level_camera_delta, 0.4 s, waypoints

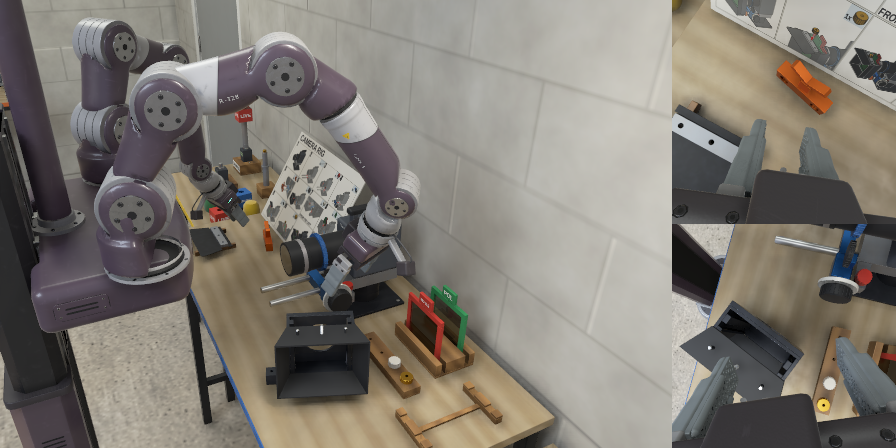R 26 574 880, -35 89 29, 63 0 78, 94. L -267 718 1390, 37 85 38, 71 1 -70, 34. Base. Camera 823, 0 47 88, 100 -1 0

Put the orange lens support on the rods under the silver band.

R496498506499500500501 L498502506499500500500
